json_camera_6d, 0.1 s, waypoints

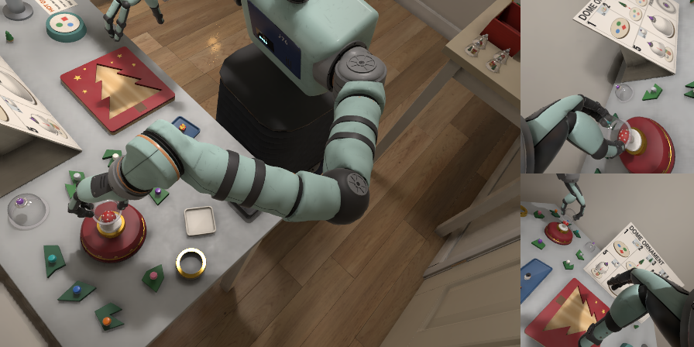R -240 -289 729, -20 48 85, -74 49 -45, 81, tips 13 -10 103, 18 89 104, 3 90 105. L -260 55 618, -20 48 85, 96 -7 26, 36, tips 13 -15 104, 18 -63 106, 3 -63 105. Base. Camera 725, 20 -49 -85
{"right": {"position": [-0.240, -0.289, 0.729], "rotation": [0.640, 0.722, -0.263, -0.743, 0.493, -0.452], "gripper": 0.081, "thumb": [0.013, -0.010, 0.103], "index": [0.018, 0.089, 0.104], "middle": [0.003, 0.090, 0.105]}, "left": {"position": [-0.260, 0.055, 0.618], "rotation": [-0.182, -0.873, 0.452, 0.963, -0.066, 0.259], "gripper": 0.036, "thumb": [0.013, -0.015, 0.104], "index": [0.018, -0.063, 0.106], "middle": [0.003, -0.063, 0.105]}, "base": [0.000, 0.000, 0.000]}

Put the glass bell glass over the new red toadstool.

{"right": {"position": [-0.240, -0.288, 0.729], "rotation": [0.640, 0.722, -0.263, -0.743, 0.493, -0.453], "gripper": 0.081, "thumb": [0.013, -0.010, 0.103], "index": [0.018, 0.089, 0.104], "middle": [0.003, 0.090, 0.105]}, "left": {"position": [-0.264, 0.065, 0.635], "rotation": [-0.188, -0.876, 0.444, 0.961, -0.072, 0.266], "gripper": 0.022, "thumb": [0.014, -0.025, 0.102], "index": [0.018, -0.055, 0.104], "middle": [0.003, -0.061, 0.104]}, "base": [0.001, 0.000, 0.000]}
